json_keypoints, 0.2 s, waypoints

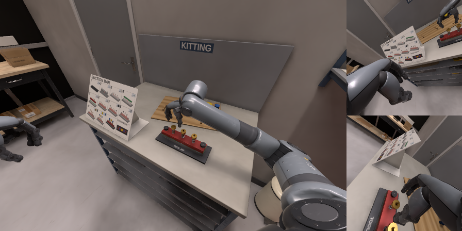R 591 -167 999, 0 0 -100, 92 40 0, 59, tips 17 5 124, 26 78 125, 6 82 125, -13 40 66. L 450 300 1129, 0 0 -100, -96 29 0, 32, tips 17 -22 124, 26 -71 124, 6 -71 124, -13 -40 67. Base. Head -17 38. Camera 132 -25 1412, 75 -23 -62, -29 -96 0
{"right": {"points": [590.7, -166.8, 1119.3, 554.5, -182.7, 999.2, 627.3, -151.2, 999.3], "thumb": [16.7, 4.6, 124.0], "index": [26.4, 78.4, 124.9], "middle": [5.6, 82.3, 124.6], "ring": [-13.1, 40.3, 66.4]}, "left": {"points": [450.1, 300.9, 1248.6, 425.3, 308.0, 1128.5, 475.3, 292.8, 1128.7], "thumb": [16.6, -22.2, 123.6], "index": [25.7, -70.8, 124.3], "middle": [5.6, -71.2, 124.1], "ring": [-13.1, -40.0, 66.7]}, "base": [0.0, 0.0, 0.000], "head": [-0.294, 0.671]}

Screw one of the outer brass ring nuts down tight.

{"right": {"points": [590.8, -167.8, 1122.2, 564.3, -183.7, 1002.0, 618.1, -150.3, 1002.4], "thumb": [16.7, 14.9, 124.0], "index": [26.1, 74.6, 124.5], "middle": [5.6, 74.0, 124.6], "ring": [-13.3, 40.8, 66.2]}, "left": {"points": [451.2, 300.7, 1248.4, 425.6, 308.2, 1128.5, 476.0, 292.3, 1128.4], "thumb": [16.8, -22.0, 123.6], "index": [26.0, -70.7, 124.3], "middle": [5.6, -72.0, 124.2], "ring": [-13.2, -40.1, 65.9]}}
